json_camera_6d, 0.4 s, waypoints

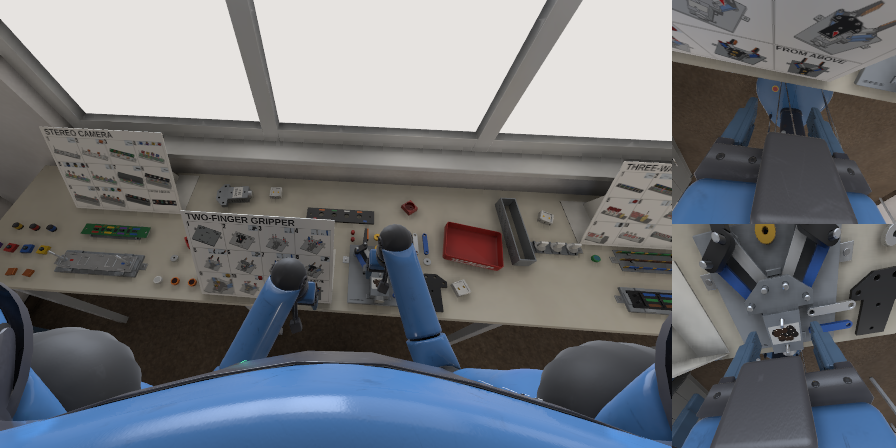R 139 153 837, 0 52 85, 100 6 -4, 72. L -101 224 781, 0 51 86, 100 6 -3, 72. Base. Camera 886, 0 -51 -86
{"right": {"position": [0.139, 0.153, 0.837], "rotation": [0.072, -0.853, 0.518, 0.997, 0.060, -0.039], "gripper": 0.072}, "left": {"position": [-0.101, 0.224, 0.781], "rotation": [0.072, -0.856, 0.512, 0.997, 0.063, -0.034], "gripper": 0.072}, "base": [0.000, 0.000, 0.000]}

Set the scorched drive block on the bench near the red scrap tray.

{"right": {"position": [0.138, 0.179, 0.872], "rotation": [0.071, -0.854, 0.515, 0.998, 0.062, -0.034], "gripper": 0.072}, "left": {"position": [-0.101, 0.224, 0.781], "rotation": [0.072, -0.856, 0.512, 0.997, 0.063, -0.035], "gripper": 0.072}, "base": [0.000, 0.000, 0.000]}
